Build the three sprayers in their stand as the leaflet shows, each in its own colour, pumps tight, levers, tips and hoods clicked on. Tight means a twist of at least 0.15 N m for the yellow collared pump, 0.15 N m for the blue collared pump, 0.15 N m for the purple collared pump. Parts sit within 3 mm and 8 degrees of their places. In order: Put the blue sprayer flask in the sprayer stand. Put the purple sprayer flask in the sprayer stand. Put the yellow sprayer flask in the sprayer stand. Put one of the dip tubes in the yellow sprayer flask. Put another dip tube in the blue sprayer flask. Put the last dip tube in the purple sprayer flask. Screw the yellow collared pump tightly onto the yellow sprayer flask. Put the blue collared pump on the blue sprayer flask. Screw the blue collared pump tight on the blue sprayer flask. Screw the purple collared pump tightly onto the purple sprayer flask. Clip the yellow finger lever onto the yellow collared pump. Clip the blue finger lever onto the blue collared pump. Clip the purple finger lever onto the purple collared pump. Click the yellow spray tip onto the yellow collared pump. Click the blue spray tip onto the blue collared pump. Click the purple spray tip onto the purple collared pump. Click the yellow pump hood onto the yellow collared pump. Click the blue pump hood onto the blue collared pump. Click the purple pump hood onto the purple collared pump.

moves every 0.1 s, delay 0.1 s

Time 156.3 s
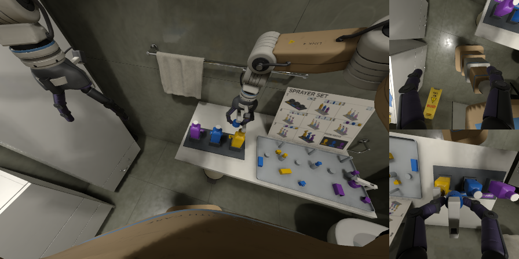C552 R548615350500600502401500517030t500476645i500523646e583525308 L436567314500600500600500503126t500575646i500426647e399487273

R464518515501480500500
R472516511502484500500
R482511507502490500500
R491506503501495500500
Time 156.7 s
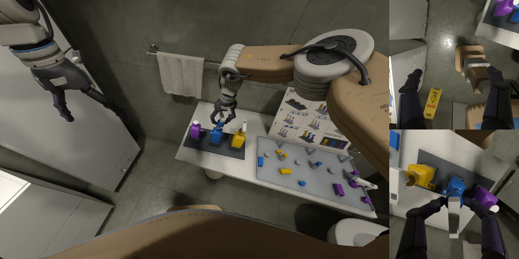C552 R534623356500600503400500491030t500476645i500523646e563532309 L436567314500600500600500503126t500575646i500426647e399487273

hold
hold
hold
hold
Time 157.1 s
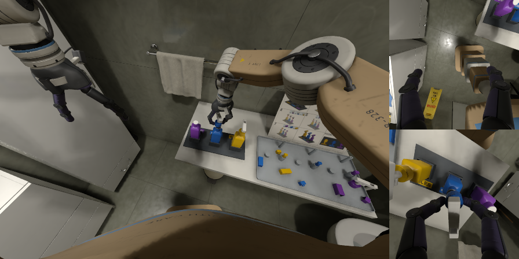C552 R532624357500600503401500488030t500476645i500523646e558534309 L436567314500600500600500503126t500575646i500426647e399487273

hold
R504499497
hold
hold
R502498497
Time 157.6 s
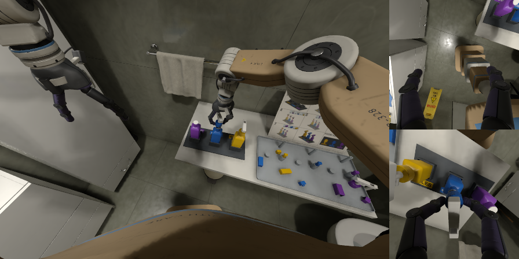C552 R533624357500600503401500488030t500476645i500523646e559534309 L436567314500600500600500503126t500575646i500426647e399487273

hold
hold
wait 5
R502504499501500500500
R503510499
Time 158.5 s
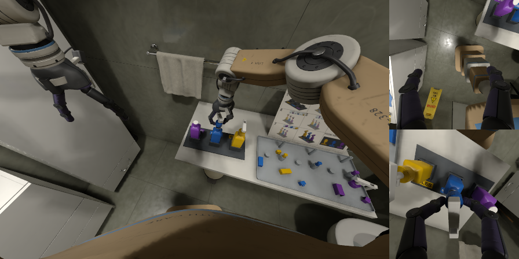C552 R533624357500600503401500488030t500476645i500523646e559534309 L436567314500600500600500503126t500575646i500426647e399487273

R503512499501500500500
R502511498
R502511498
R501510498
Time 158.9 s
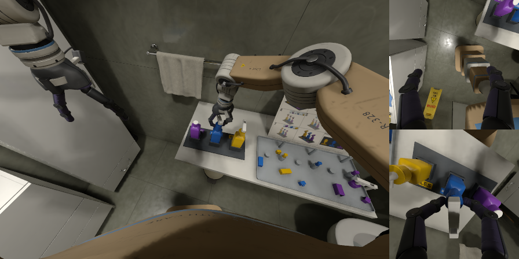C552 R533629357500600504401500488030t500476645i500523646e559537309 L436567314500600500600500503126t500575646i500426647e399487273

R501505498
R502501497501500500500
R502500497
hold
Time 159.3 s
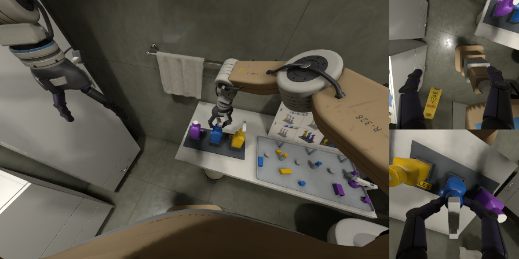C552 R533631358500600505401500488030t500476645i500523646e559539309 L436567314500600500600500503126t500575646i500426647e399487273

R501500498500504500500t500516495i500477491
R501500498500523500500t500525490i500465483
R501500497500544500500t500528488i500461480
R501500498500554500500t500528487i500460479
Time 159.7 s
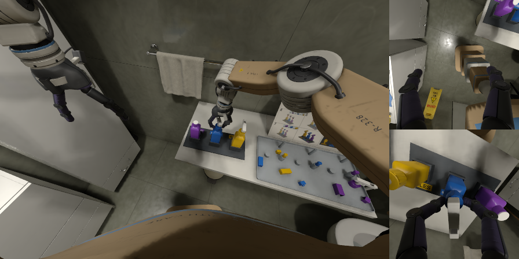C552 R533632358501600505400500501029t500477645i500522646e558540309 L436567314500600500600500503126t500575646i500426647e399487273

R501500497500556500500
R501500497500556500500e476513492
R501500497500556500500e481508493
R501500497500556500500e487505495
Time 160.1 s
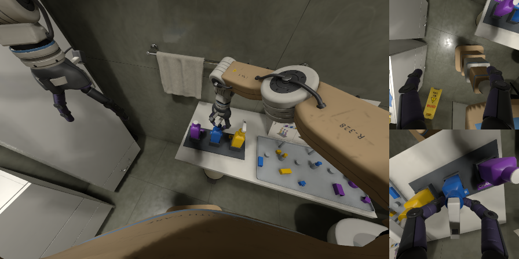C552 R533632358504600503432500573028t500478645i500522646e550546307 L436567314500600500600500503126t500575646i500426647e399487273

R501500497500556500500e490505496
R501500498500556500500e493506496
R501500498500554500500t500521492i500468486
R502500497500535500500t500507498i500488497e497507497
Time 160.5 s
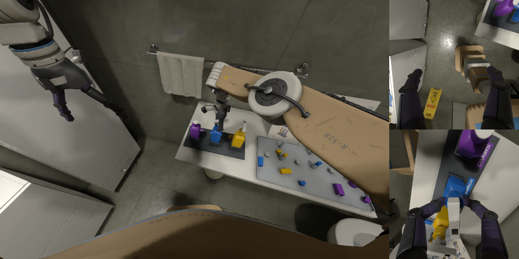C552 R533632358505600499506501600028t500478645i500522646e546547305 L436567314500600500600500503126t500575646i500426647e399487273

Rt500499500i500501500
Rt500497500i500503500
Rt500496500i500505500
hold
